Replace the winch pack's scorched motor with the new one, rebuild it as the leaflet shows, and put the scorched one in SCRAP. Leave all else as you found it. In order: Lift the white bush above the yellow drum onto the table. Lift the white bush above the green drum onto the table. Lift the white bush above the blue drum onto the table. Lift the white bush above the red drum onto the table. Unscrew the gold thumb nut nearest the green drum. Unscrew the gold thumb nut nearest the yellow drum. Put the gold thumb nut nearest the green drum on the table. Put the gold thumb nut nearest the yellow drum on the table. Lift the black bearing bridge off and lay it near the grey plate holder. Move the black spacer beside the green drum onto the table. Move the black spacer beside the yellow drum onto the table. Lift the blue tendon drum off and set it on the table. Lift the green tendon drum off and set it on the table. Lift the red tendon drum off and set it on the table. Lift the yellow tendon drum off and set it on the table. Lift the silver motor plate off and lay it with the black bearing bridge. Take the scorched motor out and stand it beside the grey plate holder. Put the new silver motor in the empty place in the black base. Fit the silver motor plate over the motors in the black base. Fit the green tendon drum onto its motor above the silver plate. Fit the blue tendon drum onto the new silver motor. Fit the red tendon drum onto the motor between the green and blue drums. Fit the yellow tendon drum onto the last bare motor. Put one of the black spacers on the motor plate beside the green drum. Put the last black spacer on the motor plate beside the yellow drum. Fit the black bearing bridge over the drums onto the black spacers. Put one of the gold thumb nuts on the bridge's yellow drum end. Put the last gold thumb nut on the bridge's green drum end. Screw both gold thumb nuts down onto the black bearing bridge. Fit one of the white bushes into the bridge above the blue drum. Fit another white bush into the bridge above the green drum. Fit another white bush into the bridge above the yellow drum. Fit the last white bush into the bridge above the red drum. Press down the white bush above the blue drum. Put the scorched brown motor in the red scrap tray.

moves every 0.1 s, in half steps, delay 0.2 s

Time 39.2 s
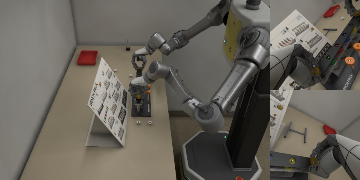C537 R502718605500600500410500543018t516533634i526567635m506568635r489544564e573698663 L501718533500600500590500457018t516467634i526433635m506432635r489455563e572680448

Rt501521493i498488496m500490496 L504496501t501475491r500499499
Rt502524491i498487495m500488495r500501499 Lt501475491r500499499
R502496499500476500500t502526490i498486495m500487494r500502499 L502496501500474500500t501475491
R502498499500432500500t502526490e513466575 L502496501500432500500t501475491
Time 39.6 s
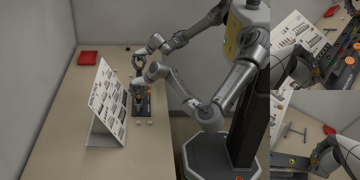C537 R502718605500600500410500543018t516533634i526567635m507568635r489545561e573698663 L501718533500600500590500457018t516466634i526433635m506432635r489454561e572680448

R502498501500400500500t502526490 L502496501500402500500t501475491
R502496501498392501500t502526490 L502496501500392500500t501475491e471558602
R502496501496404501500t502526490 L502496501498402501500t501475491i498514495
R502496499496426501500t502526490m499488495 L502496501498426501500t501476491m501512495
